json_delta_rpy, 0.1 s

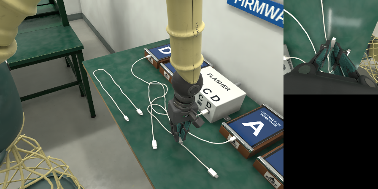R 563 -394 890, 0 0 -100, -91 41 -1, 12. Base. Camera 159 -675 1503, 48 57 -67, 76 -64 0

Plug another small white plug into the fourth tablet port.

{"arm": {"position": {"x": 1.9, "y": -22.9, "z": 2.3}, "rotation": {"roll": -0.1, "pitch": 0.1, "yaw": 8.5}, "grip": 0.00}}
